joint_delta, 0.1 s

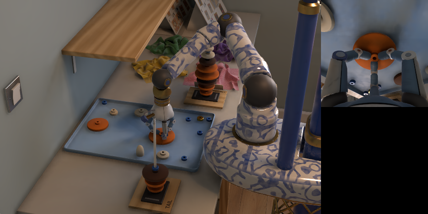R joints 65 71 69 124 -85 62 115, 423 -62 15, 0 0 -100, 50 -87 0, 16, tips 0 -18 132, 15 9 132, -12 6 132. Torso joints 516. Base. Camera -99 1492 1184, 27 -80 -54, -95 -32 -1

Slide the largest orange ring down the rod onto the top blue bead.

R501493508501511503497485t500503498i495497497m505498497 B500500500
